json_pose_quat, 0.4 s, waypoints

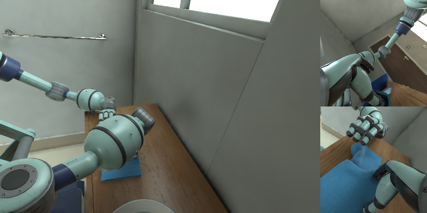R 601 -160 27, -1 -13 -99, 11 99 -13, 80, tips 15 0 124, 21 94 126, 5 94 126, -13 95 121. L 496 -85 67, -14 -87 -48, 9 47 -88, 81, tips 15 1 125, 21 -94 125, 4 -94 125, -13 -94 122. Camera 473 -627 548, 37 76 -53, 92 -37 11
{"right": {"position": [0.601, -0.160, 0.027], "rotation": [0.003, -0.053, -0.996, 0.066], "gripper": 0.080, "thumb": [0.015, 0.000, 0.124], "index": [0.021, 0.094, 0.126], "middle": [0.005, 0.094, 0.126], "ring": [-0.013, 0.095, 0.121]}, "left": {"position": [0.496, -0.085, 0.067], "rotation": [0.036, -0.075, -0.857, 0.508], "gripper": 0.081, "thumb": [0.015, 0.001, 0.125], "index": [0.021, -0.094, 0.125], "middle": [0.004, -0.094, 0.125], "ring": [-0.013, -0.094, 0.122]}}

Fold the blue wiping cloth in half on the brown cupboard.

{"right": {"position": [0.602, -0.159, 0.027], "rotation": [0.004, -0.053, -0.996, 0.069], "gripper": 0.079, "index": [0.022, 0.095, 0.126], "middle": [0.005, 0.093, 0.125]}, "left": {"position": [0.494, -0.084, 0.059], "rotation": [0.043, -0.070, -0.859, 0.506], "gripper": 0.080, "middle": [0.004, -0.095, 0.125], "ring": [-0.013, -0.095, 0.122]}}
